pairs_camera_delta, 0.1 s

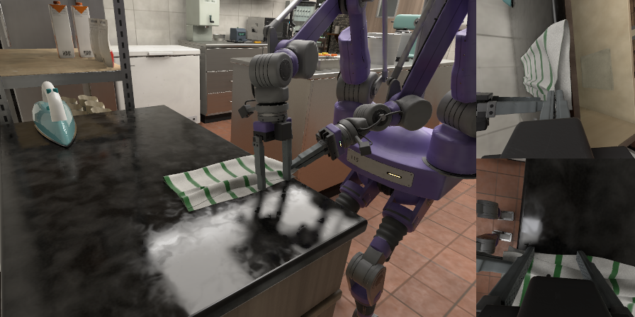R 83 48 685, 7 96 29, -78 23 -58, 70. L 135 20 746, -85 52 -7, 37 68 63, 2. Camera 1140, 4 -91 -42

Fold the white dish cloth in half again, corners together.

R: position x=+0 y=+1 z=+0 rotation rx=-0.1 ry=+0.0 rz=+0.1 | L: position x=+0 y=-1 z=+0 grip=+16
